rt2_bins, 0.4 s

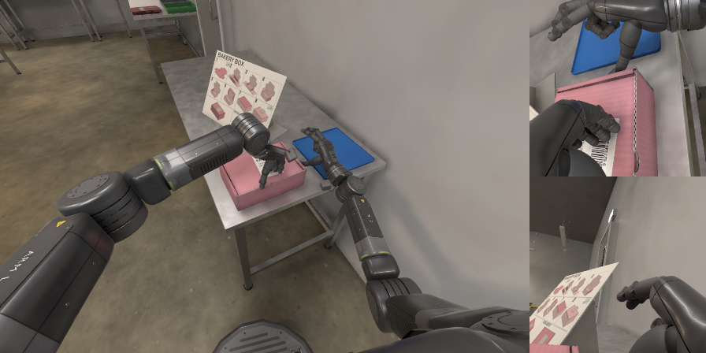R 629 -275 911, 78 49 -39, 54 -22 81, 96, tips 16 -7 122, 24 106 124, 6 106 125, -10 41 65, -21 39 59. L 521 -134 903, -11 10 -99, -69 71 15, 82, tips 15 2 124, 21 -96 125, 4 -94 126, -12 -96 122, -28 -96 107. Base. Head -12 46. Camera 83 -18 1402, 66 -14 -74, -21 -98 0

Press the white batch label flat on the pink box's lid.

0 128 128 128 128 128 128 0 128 128 128 128 128 128 128 128 128 128 128 128 128 128 128 145 123 128 128 128 130 24 128 128 128 128 128 128 128 127 128 128 128 128 128 128 128 128 128 128 128 128
